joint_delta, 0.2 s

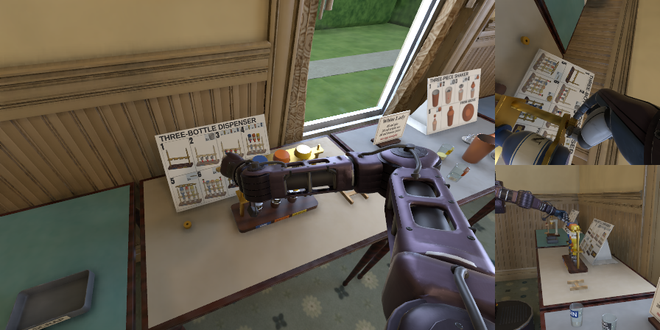R joints 75 54 -94 121 10 -67 22, 550 -187 274, 60 -56 -58, 68 73 0, 6, tips 15 28 103, 14 55 104, 6 38 53, -8 36 47, -18 35 43. Torso joints 742. Base. Head -23 43. Camera 123 -32 709, 68 -28 -68, -39 -92 0

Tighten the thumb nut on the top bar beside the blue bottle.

R493457513475500400535494t505536478i507462477m500499500r500500500l501499501 B500500500
